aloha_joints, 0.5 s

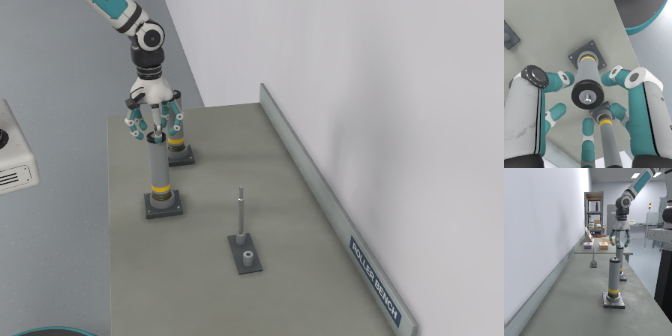R joints 0 11 126 0 42 -76, 471 3 247, 0 0 -100, 25 97 0, 67, tips 0 -42 146, 40 -13 146, 25 33 146, -24 34 146, -39 -13 146. Torso joints 746. Base. Camera 60 -1098 883, 45 71 -54, 85 -53 2
[-0.004, 0.197, 2.206, 0.003, 0.735, -1.319, 0.43, 0.000, -0.042, 0.146, 0.040, -0.013, 0.146, 0.025, 0.033, 0.146, -0.024, 0.034, 0.146, -0.039, -0.013, 0.146, 0.746, 0.000, 0.000, 0.000]

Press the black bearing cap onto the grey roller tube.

[-0.004, 0.040, 2.127, 0.003, 0.972, -1.319, 0.57, 0.000, -0.053, 0.146, 0.051, -0.017, 0.146, 0.032, 0.042, 0.146, -0.031, 0.043, 0.146, -0.050, -0.017, 0.146, 0.746, 0.000, 0.000, 0.000]
